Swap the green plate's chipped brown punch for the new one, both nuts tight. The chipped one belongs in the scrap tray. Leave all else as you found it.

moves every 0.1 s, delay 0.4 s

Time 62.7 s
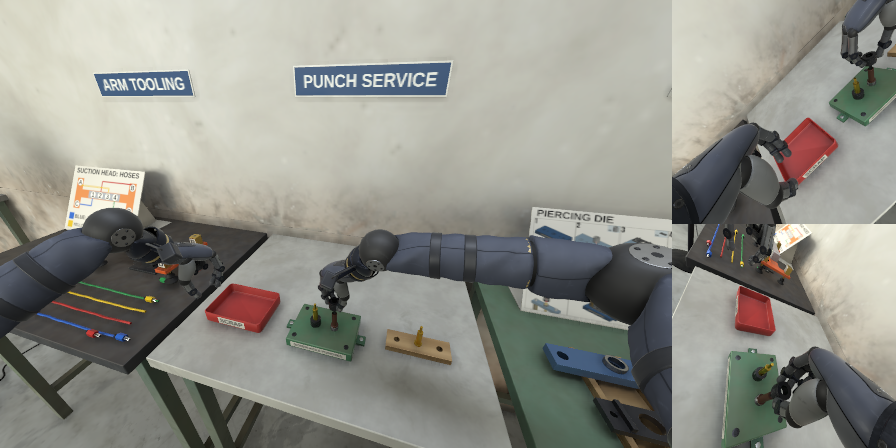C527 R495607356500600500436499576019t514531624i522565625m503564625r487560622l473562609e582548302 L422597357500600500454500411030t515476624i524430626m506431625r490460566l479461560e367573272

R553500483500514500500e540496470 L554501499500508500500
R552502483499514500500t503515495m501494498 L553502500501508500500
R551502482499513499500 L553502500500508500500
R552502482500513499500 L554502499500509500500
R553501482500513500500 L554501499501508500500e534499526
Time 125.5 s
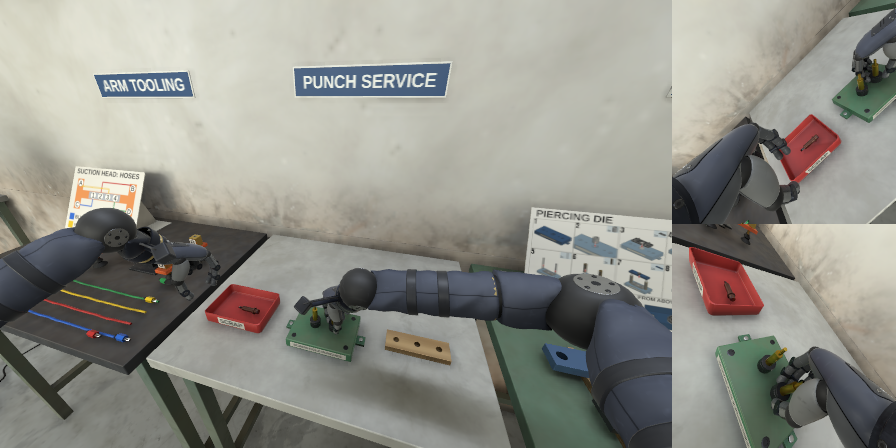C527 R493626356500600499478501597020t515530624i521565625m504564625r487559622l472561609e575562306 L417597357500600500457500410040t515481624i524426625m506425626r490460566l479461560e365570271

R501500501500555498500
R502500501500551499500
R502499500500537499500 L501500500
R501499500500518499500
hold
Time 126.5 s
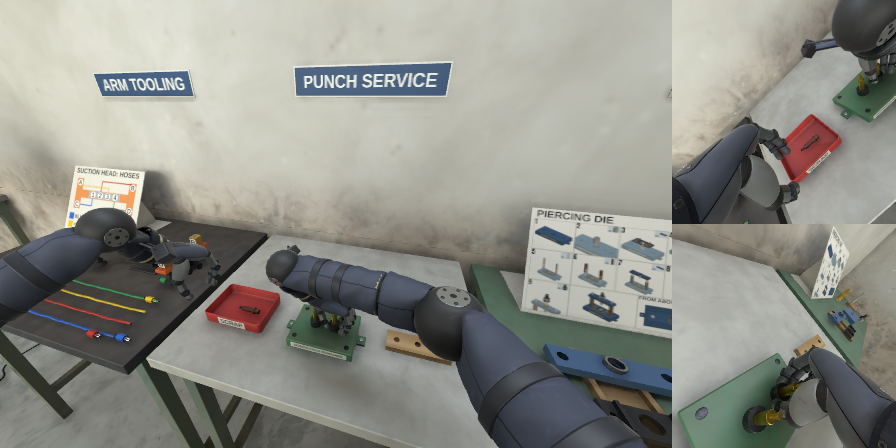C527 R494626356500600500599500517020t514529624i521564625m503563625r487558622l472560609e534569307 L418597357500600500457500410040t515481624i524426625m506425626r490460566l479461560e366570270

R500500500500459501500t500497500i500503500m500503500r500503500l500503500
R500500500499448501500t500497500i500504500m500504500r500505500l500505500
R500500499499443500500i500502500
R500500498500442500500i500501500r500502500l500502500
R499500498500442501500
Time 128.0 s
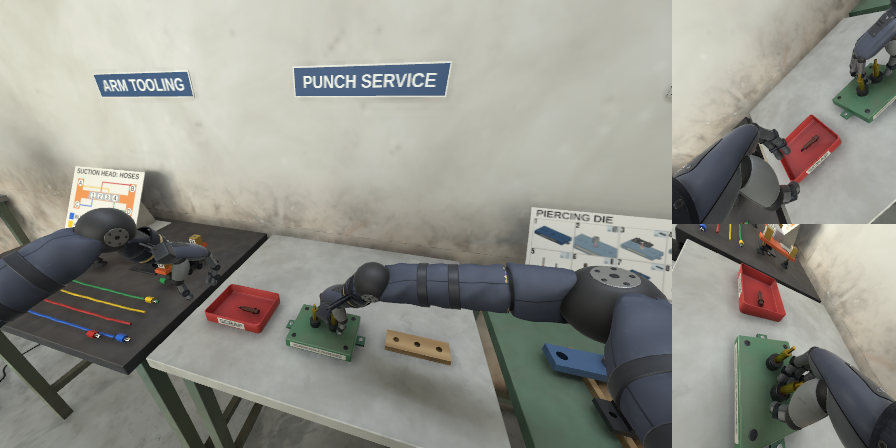C527 R494626356501600499437501577028t515525625i521568625m504568626r487569622l472571609e580558304 L417597357500600500457500410040t515481624i524426625m506425626r490460566l479461560e365571271

R500500500499501500500t500506500r500494500l500495500
R500500500499502500500t500501500i500495500m500494500r500494500l500495500
R500500500500504500500t500505498i500498499m500499499r500495500l500495500
R500500499500509500500t501511497i500496499m500498499
R500501499500525500500t502517495i500494498m500497498e494513503
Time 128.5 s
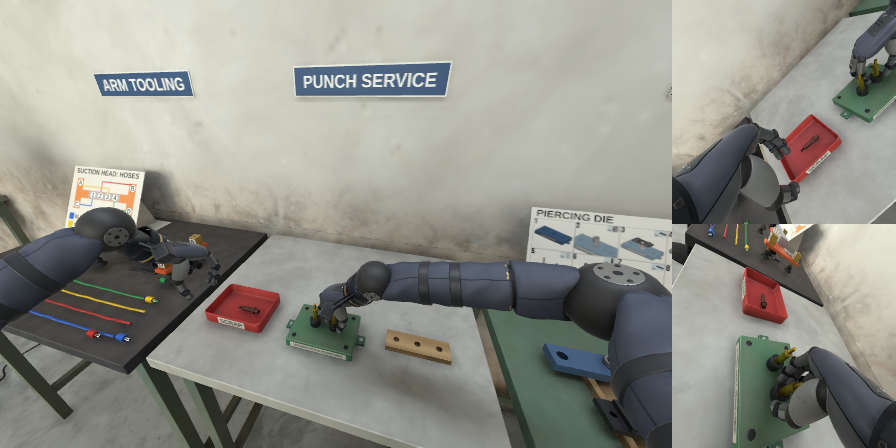C527 R494626356500600500436500576024t515527625i521567625m504565626r487566622l472568609e580556304 L418596357500600500457500410040t515481624i524426625m506425626r490460566l479461560e366571271

R499500500500541500500m500495498
R499500501500552500500i500492498m500494498l501499500
R499500502500556499500
R499500502500557499500
R500500502500558499500 L499500500
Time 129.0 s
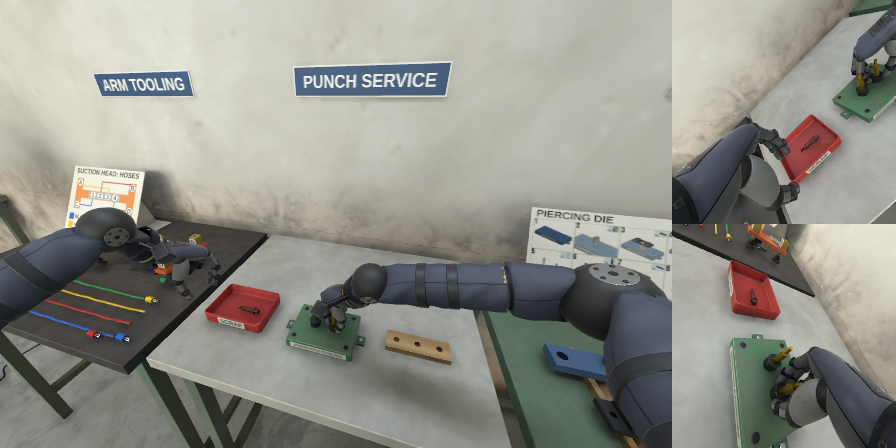C527 R494626356500600499452501588021t514529624i521565625m504564626r487559622l472562609e578559304 L418597357500600500457500410040t515481624i524426625m506425626r490460566l479461560e366571271

R501499502500558498500e444504503
R501499501500557498500
R501499501500553499500
R502499501500546499500 L501499501
R502499500500528499500
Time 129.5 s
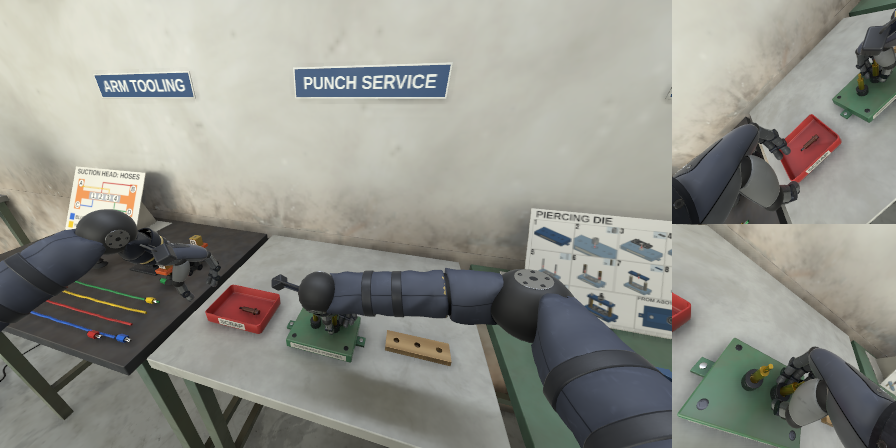C527 R494627356499600499540501592020t514529624i522564625m504564626r487559622l473561609e557563309 L418597357500600500457500410040t515481624i524426625m506425626r490460566l479461560e366571271

L501500500
R501499500500502500500
hold
hold
R501499500500498500500t502512497i499495498m500496498
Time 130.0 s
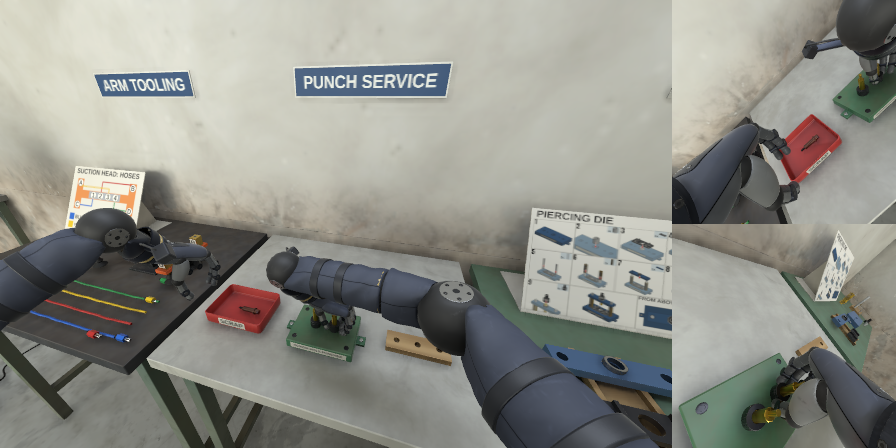C527 R494626356500600500598500519020t515529624i522564625m504563626r487559622l473561609e535567307 L418597357500600500457500410040t515481624i524426625m506425626r490460566l479461560e366571271

R501499500500494500500t501504499i500498499m500499499
R501499501500477500500t500499500i500501500m500501500r500501500l500501500
R501500500500458500500t499498500i500502500m500502500r500503500l500503500e538497506
R501500499500448501500t499497500i500504500m500504500r500504500l500504500e549500505
R500500499499444501500t499497500r500504500l500504500
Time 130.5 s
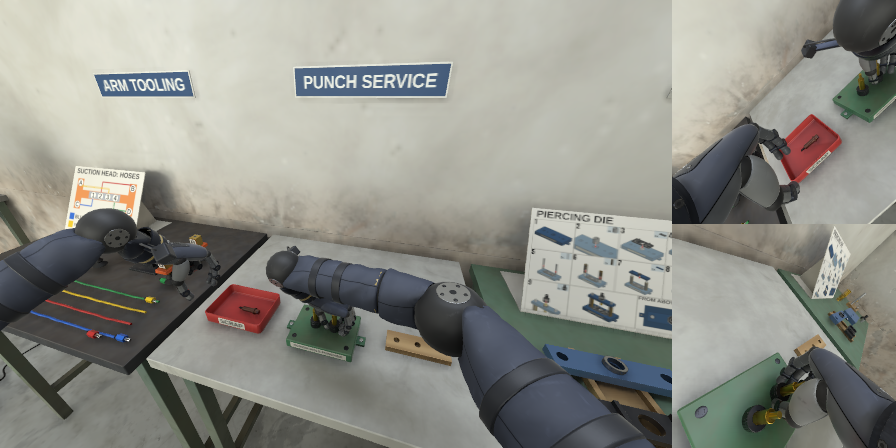C527 R494626356500600499598500519020t515529624i522564625m504563626r487559622l473561609e534567307 L418597357500600500457500410040t515481624i524426625m506425626r490460566l479461560e366571271

R499500499499442501500
R499500498500442501500
R499500498500442501500m500502500r500502500l500502500
R500500498500443501500t500501500m500501500r500505500l500505500 L500500499
R500500499500446501500
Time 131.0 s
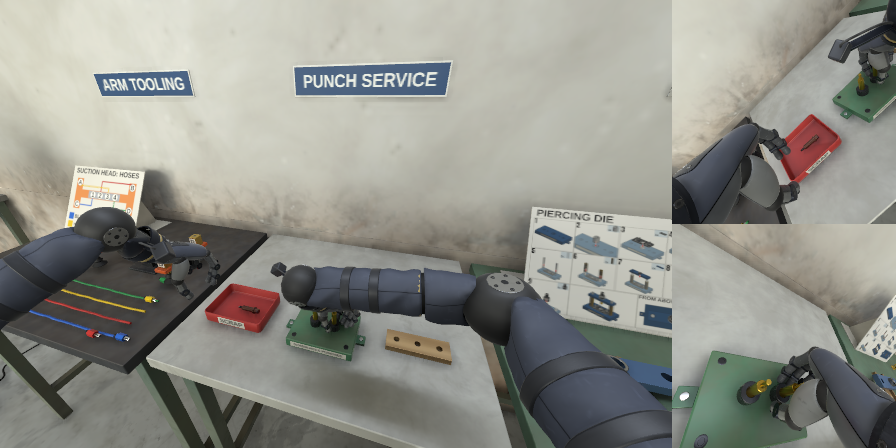C527 R494626357500600499559501581028t515525625i522568625m503567626r487563622l473565609e554564309 L417596357500600500457500410040t515481624i524426625m506425626r490460566l479461560e366571271

R500499499500452501500e523492492 Le500499500
R500499501500470502500e511490496
R500499502500489502500
Rm501499500
hold
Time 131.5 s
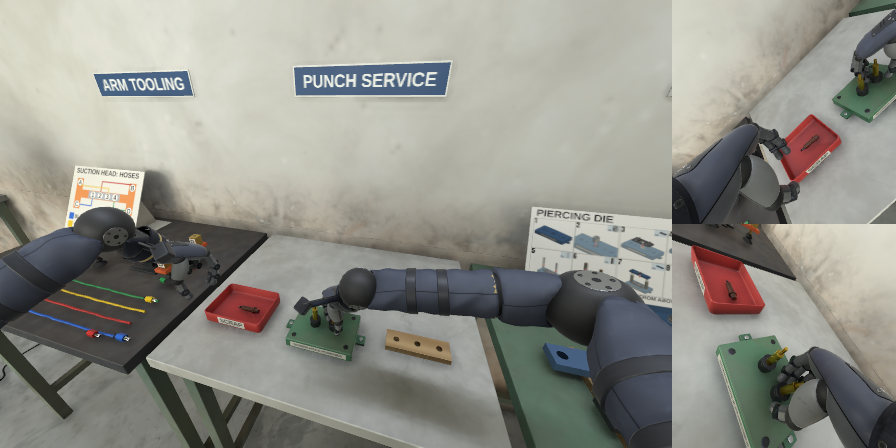C527 R493626356501600499458501591029t515525625i522568625m503569626r487568622l473569609e577560305 L417596357500600500457500410040t515481624i524426625m506425626r490460566l479461560e365571271

R500499500t500505500i499498501m500496500r500495500l500497500
Rt500506500i499496501m500494500r500494500l500495500
R500500499500501500500t500506500r500494500
Rt500500499i500493500m500494500r501494499l500495500
R500501500500501500500t501504499i500496499m500498499r500495500l500494500
